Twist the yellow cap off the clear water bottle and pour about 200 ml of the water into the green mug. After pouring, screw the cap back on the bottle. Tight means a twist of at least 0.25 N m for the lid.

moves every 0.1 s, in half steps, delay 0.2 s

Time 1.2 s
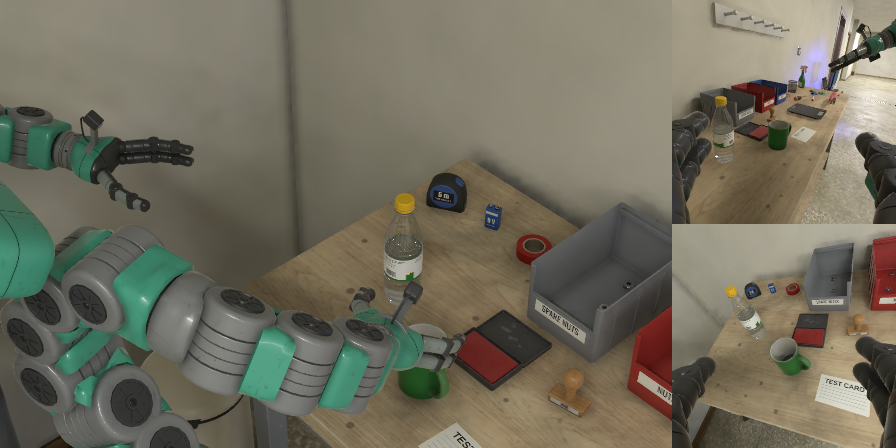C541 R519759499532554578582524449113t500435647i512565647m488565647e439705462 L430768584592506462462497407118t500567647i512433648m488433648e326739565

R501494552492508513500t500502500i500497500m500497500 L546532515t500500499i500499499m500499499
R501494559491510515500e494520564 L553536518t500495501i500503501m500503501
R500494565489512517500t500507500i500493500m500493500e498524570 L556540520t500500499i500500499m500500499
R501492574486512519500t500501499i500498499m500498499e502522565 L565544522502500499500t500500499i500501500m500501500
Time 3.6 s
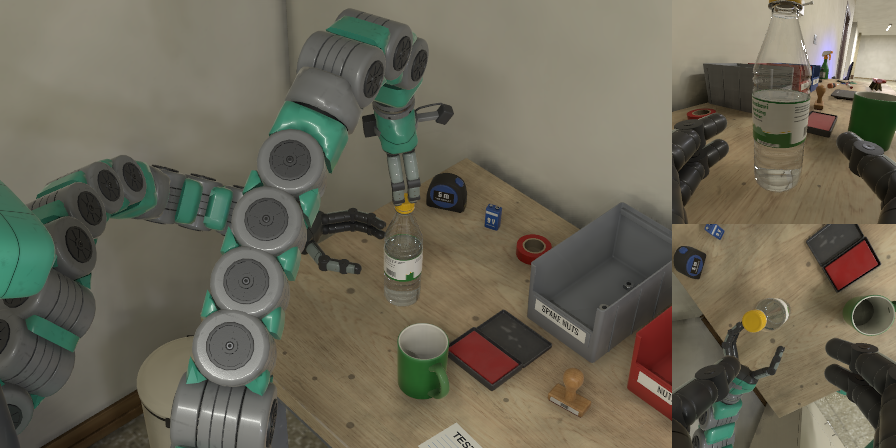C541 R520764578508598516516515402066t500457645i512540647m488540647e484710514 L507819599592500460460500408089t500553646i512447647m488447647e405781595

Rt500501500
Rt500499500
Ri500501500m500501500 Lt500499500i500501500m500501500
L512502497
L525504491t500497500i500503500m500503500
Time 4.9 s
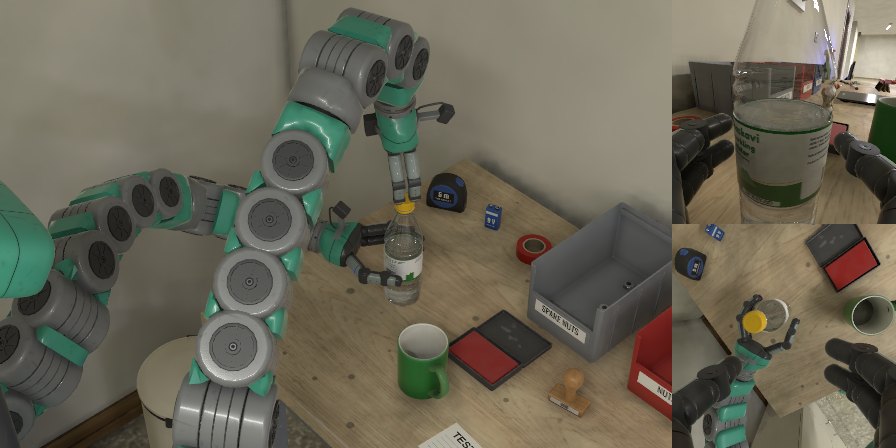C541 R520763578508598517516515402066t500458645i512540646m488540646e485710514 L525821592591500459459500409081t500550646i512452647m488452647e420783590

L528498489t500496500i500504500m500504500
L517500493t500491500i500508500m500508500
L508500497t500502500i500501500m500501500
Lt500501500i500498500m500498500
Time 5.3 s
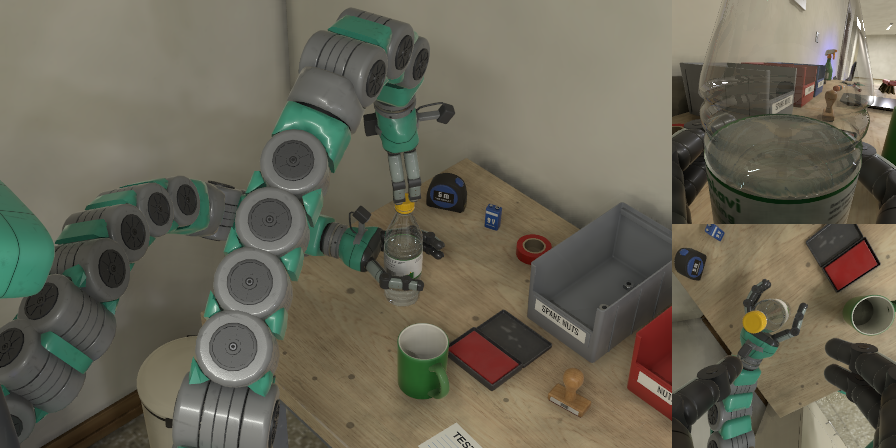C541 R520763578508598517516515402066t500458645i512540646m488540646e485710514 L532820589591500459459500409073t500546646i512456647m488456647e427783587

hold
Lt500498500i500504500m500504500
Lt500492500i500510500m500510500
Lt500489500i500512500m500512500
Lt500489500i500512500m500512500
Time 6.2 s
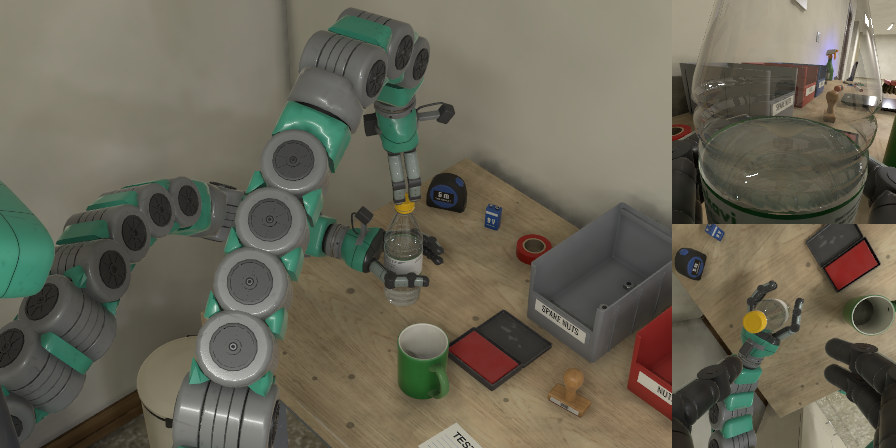C541 R520763578508598517516515402066t500458645i512540646m488540646e485710514 L533820589592500460460500408046t500533646i512470647m488470647e428783586

Lt500496499i500503500m500503500
Lt500488497i500509498m500509498
Lt500499500i500501500m500501500
Lt500493498i500507498m500507498
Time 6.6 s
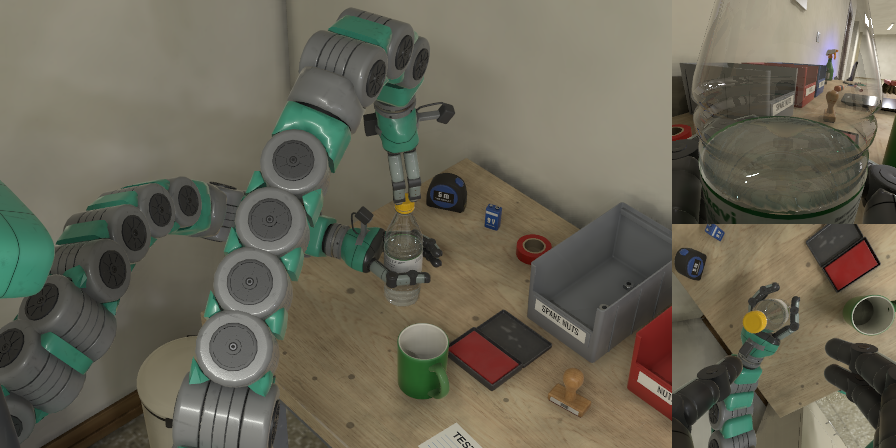C541 R520763578508598517516515402066t500458645i512540646m488540646e485710514 L533820589592500460460500408034t500526645i512475646m488475646e428783586

Lt500502502i500500501m500500501
Lt500499502i500503501m500503501
Lt500499502i500502501m500502501
Lt500496501i500504501m500504501
Lt500495500i500505500m500505500
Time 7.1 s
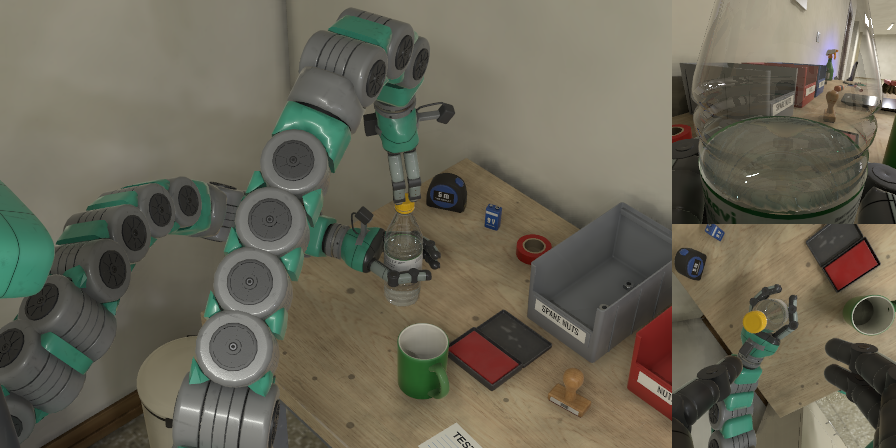C541 R520763578508598517516515402066t500458645i512540646m488540646e485710514 L533820589592500460460500408023t500520645i512481646m488481646e428783586

Lt500494500i500499500m500502500
Lt500495498i500503499m500503499
Lt500486494i500511496m500510496
Lt500479488i500519492m500517492
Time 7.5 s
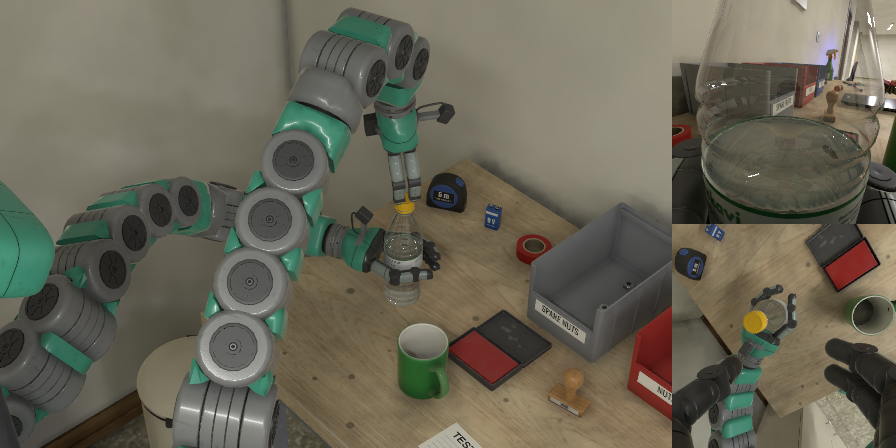C541 R520763578508598517516515402066t500458645i512540646m488540646e485710514 L533820589591500460460500409015t500516646i512484647m488484647e428783586

Lt500477488i500519492m500518492
Li500513495m500513495
Li500508498m500508498
Lt500482491i500506499m500506499
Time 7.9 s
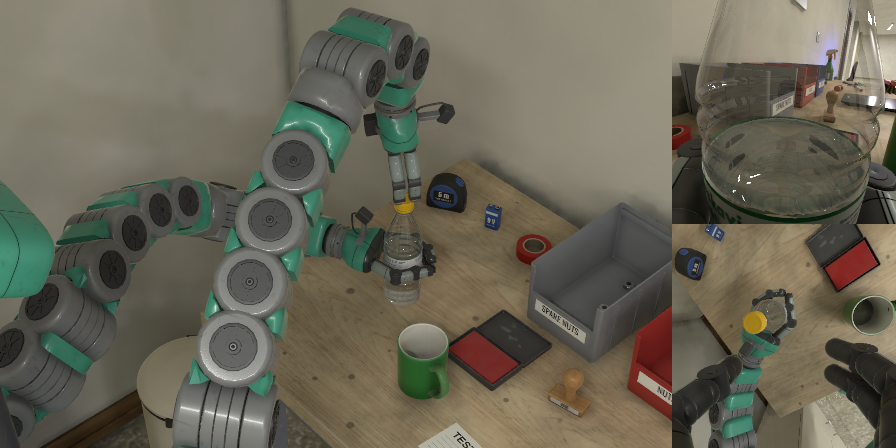C541 R520763578508598517516515402066t500458645i512540646m488540646e485710514 L533820589592500460460500408000t500510642i512494642m488494642e428783586

hold
hold
L500490500
L498482497i500508497m500508497
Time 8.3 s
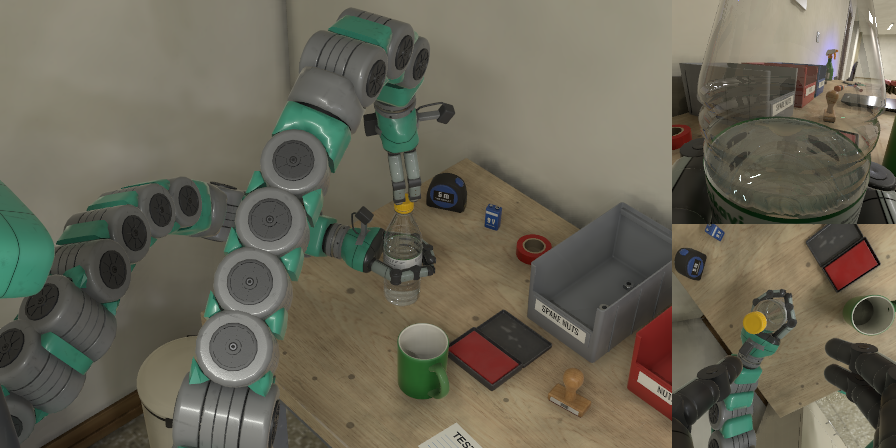C541 R520763578508598517516515402066t500458645i512540646m488540646e485710514 L533820589591500460460500409000t500509642i512494643m488494642e428783586

L492480484
R500502500 L486484471
R501510504498502501500t500504500i500497500m500497500 L488494474
R501516509495504503500t500502500i500499500m500499500 L492504481
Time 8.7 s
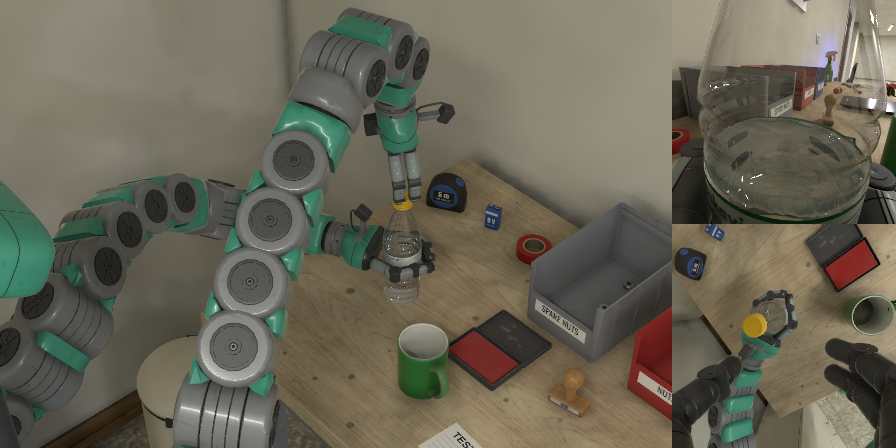C541 R520763578508598516516515402066t500458645i512540646m488540646e485710514 L532818587592500460460500408000t500509642i512494642m488494642e426781586

R500518512493504504500t500504500i500497500m500497500 L494508487
R503518512496506505500t500501500 L496510491
R503520515496508505500t500502500 L497508495
R501524516493508504500t500507499i500494499m500494499e511510528 L499504498
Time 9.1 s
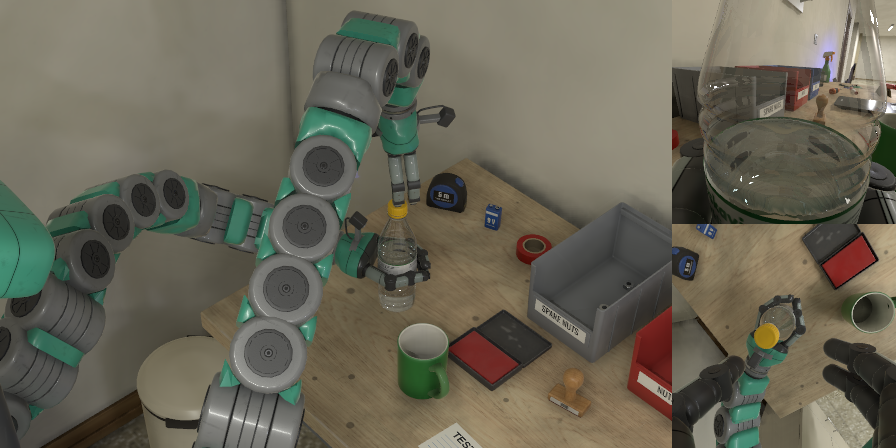C541 R520766579507599513513512402062t500460645i512539647m488539647e494713514 L530818582592500460460500408000t500509642i512495642m488495642e423780585

R501526516492508505500t500501500i500499500m500499500e495506537 L500504500
R501530516492508505500t500506500i500495500m500495500e494504538 L500504500
R499526517492508503500t500498501i500501501m500501501e497506535 L500504500
R500526514491508501500t500501500i500499500m500499500e499506534 L501504502
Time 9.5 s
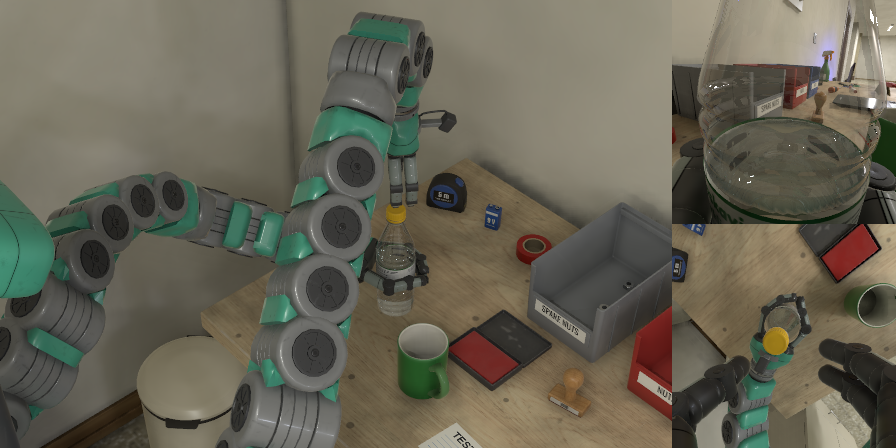C541 R520771583503600508507508401053t500465645i512535646m488535646e498715519 L530820582592500460460500408000t500509642i512495642m488495642e423781585

R500526514492506503500t500499500e499506534 L500506500t500481490i500507498m500507498
R500522514492506503500e498504530 L500508500
R498514508
L498506501
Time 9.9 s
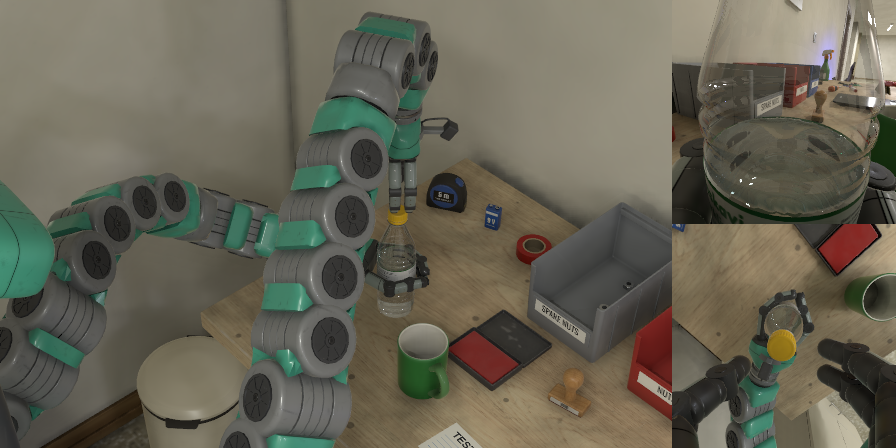C541 R521777586500600502501502400052t500465645i512534646m488534646e499717527 L530821582592500460460500408000t500509642i512494642m488495642e423781585

hold
hold
R502516499t500501500
R503530501t500505499i500496500m500496500e479496504
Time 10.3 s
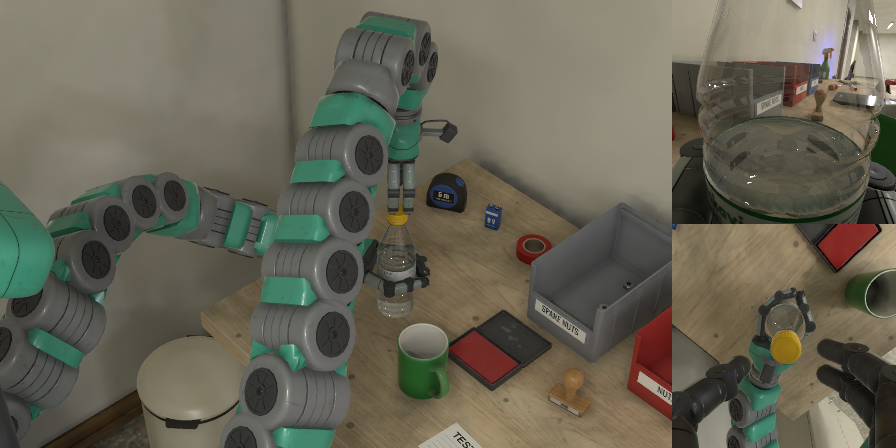C541 R520778587500600500499500400052t500465645i512534646m488534646e498717529 L530821582592501460460500408000t500509642i512494643m488494642e423781585

R501534502t500502500i500498500m500498500
R498534501t500504500i500497500m500497500
R500522500t500511498i500492499m500492499 L498506501
R500514500t500501500i500499500m500499500
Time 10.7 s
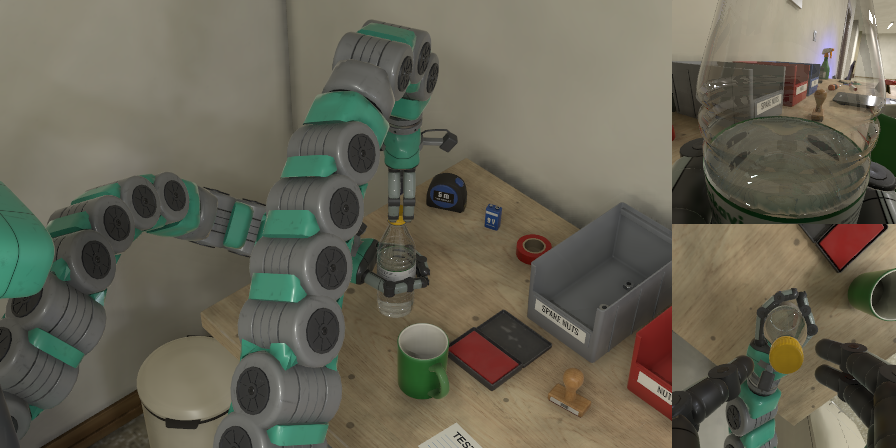C541 R521784587499600500499500400047t500468645i512532646m488532646e496717530 L530821582592501460460500408000t500509642i512494643m488494642e423781585

R498506501t500507499i500493499m500493499
Rt500496501i500501500m500501500
Rt500501501i500498501m500498501
Rt500505501i500494501m500494501
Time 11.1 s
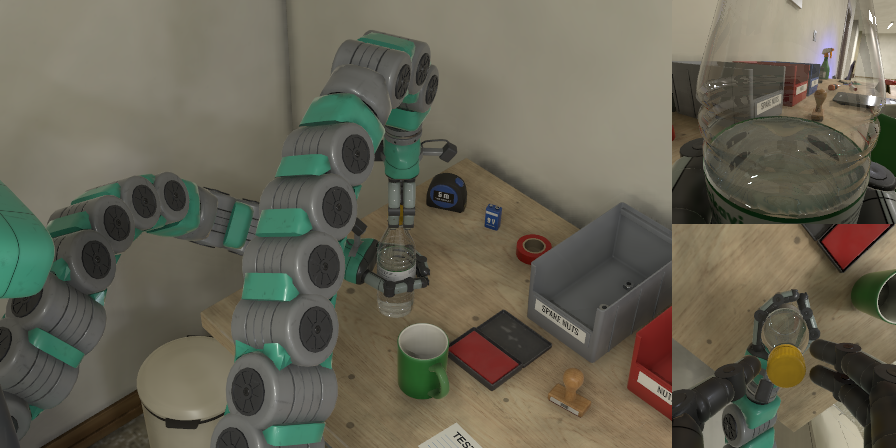C541 R521788587500600500499500400038t500473645i512528646m488528646e494717530 L530821582592501460460500408000t500509642i512494643m488494642e423781585

Rt500511501i500489501m500489501
Rt500511500i500488500m500488500
Rt500506498i500495498m500495498
Rt500514493i500491496m500488495
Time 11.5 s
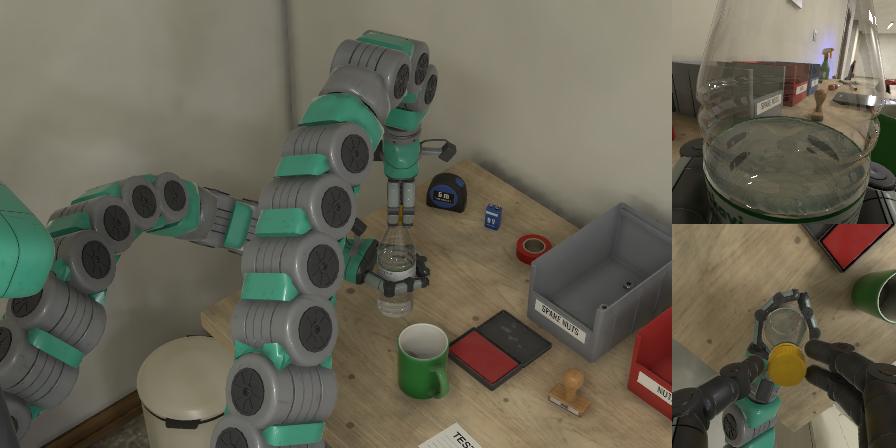C541 R520787587500600500499500400028t500478646i512522647m488523647e494717530 L530821582592501460460500408000t500509642i512494643m488494642e423781585

R500500500500498500500t500516492i500491495m500487494
R500500500500488500500i500490496m500486495
R500498500500478500500t500516493i500490496m500486495
R500498500500474500500t500517493i500489496m500485495
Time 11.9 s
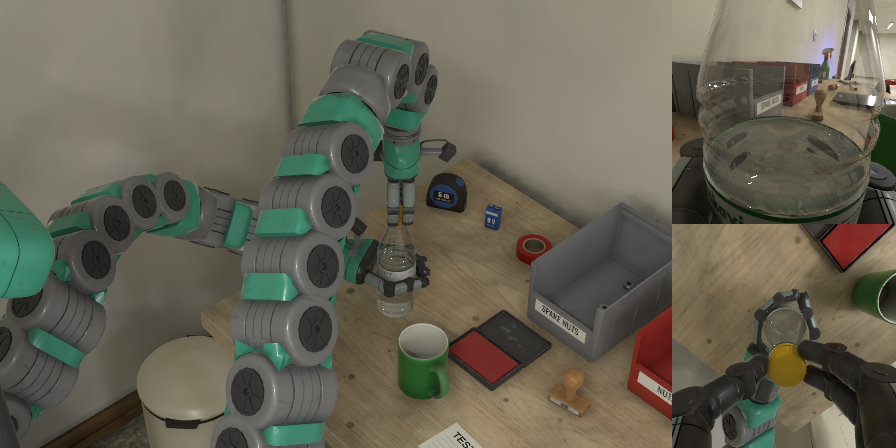C541 R520788587500600500500500400022t500481645i512518646m488521647e494717530 L530821582591501460460500408000t500509642i512494643m488494642e423781585

R500498500500472500500t500520491i500487495m500483493
R500498500500472500500t500522489i500485494m500480492
R498498501500472500500t500524488i500485494m500479492
R498498501500470500500
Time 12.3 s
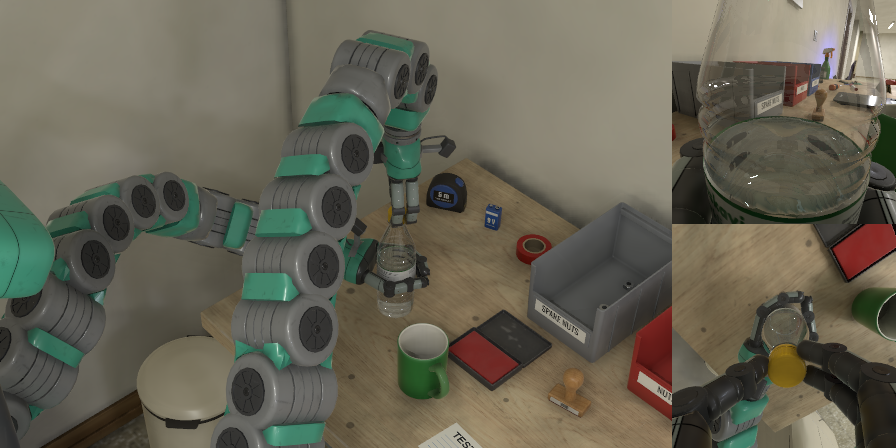C541 R520788587500600500518500402022t500481645i512518645m488521646e494718530 L530821582592501460460500408000t500509642i512494643m488494642e423781585

R498498501500470500500
R500498500502470499500
R500498500502470499500
R500498500500466500500
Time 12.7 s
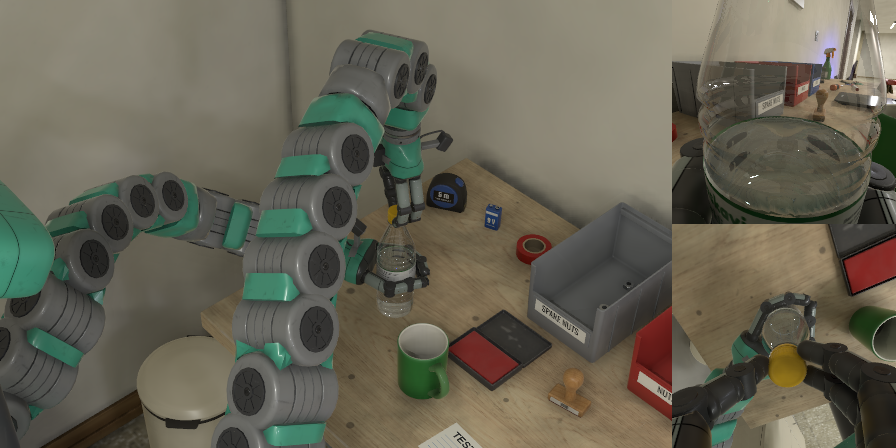C541 R520788587500600500537500407021t500481644i512518646m488520646e494718531 L530821582592501461461500408000t500509642i512494642m488495642e423781585

R500498500500460500500
R498498501500450500500
R498498501500436500500 Lm500506499
R498498501500418500500e505508497
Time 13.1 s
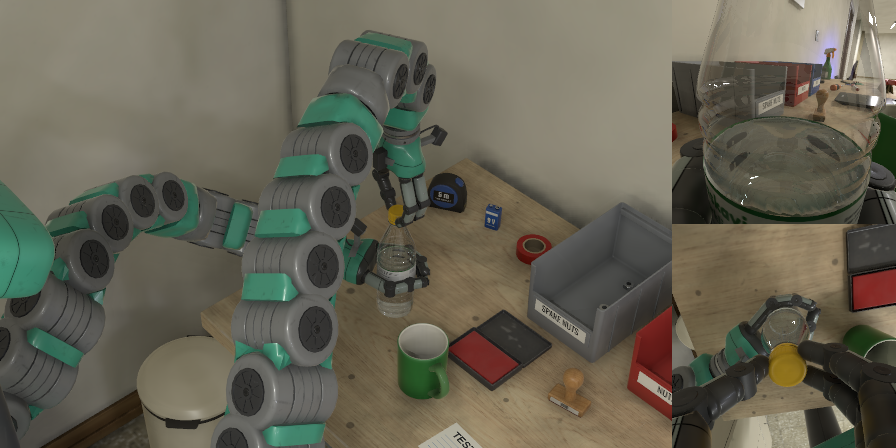C541 R520788587500600500559500419021t500481644i512519646m488520646e493718530 L530821582592501461461500408000t500509642i512494642m488495642e423781585

R500498500501404502500
R499498498501398502500t500520491i500485495m500482493
R499498498501396502500t500519491i500486495 Lm500508497
R497498499500396500500t500517493i500488496m500485494
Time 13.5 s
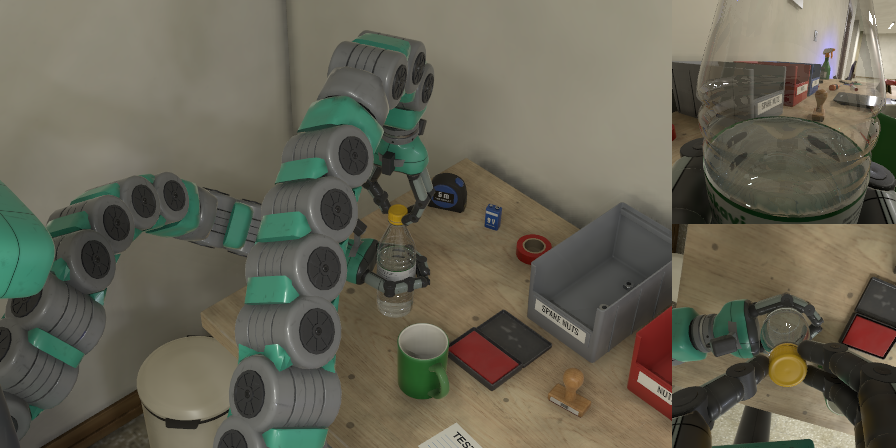C541 R519787587500600500594500465021t500481644i512519646m488521646e494719530 L530821582592501460460500408000t500508642i512494642m488494643e423781585

R499498498500398500500t500518492i500487496m500484494e508508495
R499498498500398500500t500516494i500490497m500486495e510510493
R501498497501398502500t500518492i500487496m500483494e514510493
R499498496499396503500t500521490i500485494m500481492e517510493
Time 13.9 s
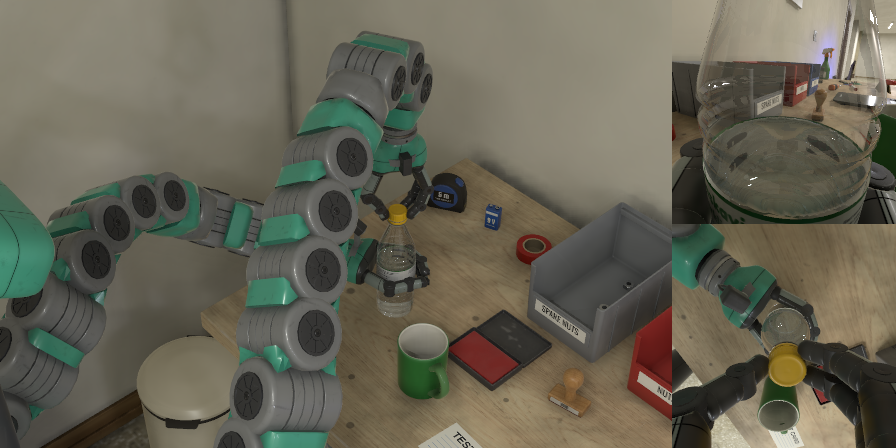C541 R519787587500600500591500541022t500481644i512519646m488521646e494720529 L530821582592501460460500408000t500508642i512494642m488494643e423781585

R501498497498398501500t500518492i500487496m500484494e523514492
R501498497500400500500t500521491i500485495m500482493e529516490
R502498496501402502500t500523489i500483494m500480492e521510491
R502498499501402502500e503500498
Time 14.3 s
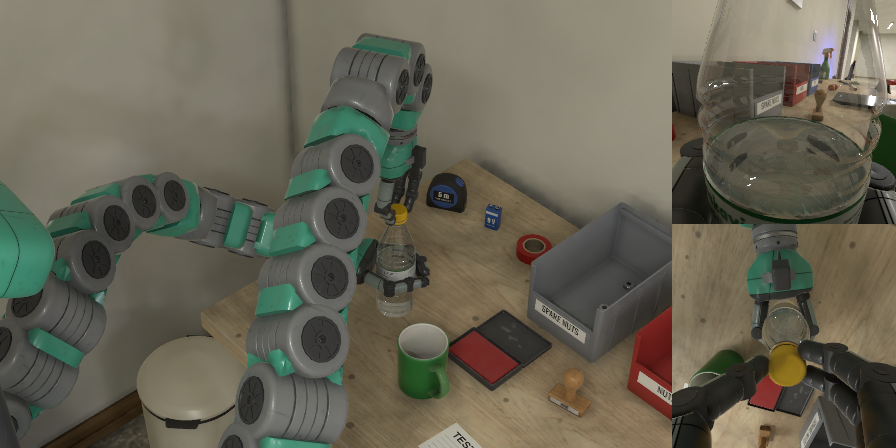C541 R519787586501600500537500593022t500481644i512519646m488521646e497722528 L530821582592501460460500408000t500508642i512494642m488494643e423781585

R502498499498402501500t500518492i500487496m500483494e498496501
R502498499500402500500t500515494i500490497m500486495e499496503
R502498499500402500500e498496501
R503498501500402500500e495494503
